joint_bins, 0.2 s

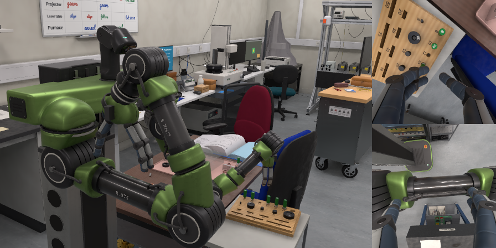R joints 2 78 132 1 111 -1, 252 -229 1261, 0 0 -100, 100 0 0, 126, tips 0 -75 146, 12 74 147, -12 74 147. L joints 46 26 106 -41 -108 -131, 386 637 869, 1 5 -100, -44 90 4, 20, tips 0 19 145, 12 -18 146, -12 -18 147. Torso joints 469. Base. Camera 745 -840 1586, -45 84 -29, 88 48 3

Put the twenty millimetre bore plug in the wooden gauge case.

128 128 128 128 128 128 255 128 128 128 128 128 128 128 128 128 145 135 132 136 128 107 51 128 130 128 128 126 128 128 125 128 128 128 128 128
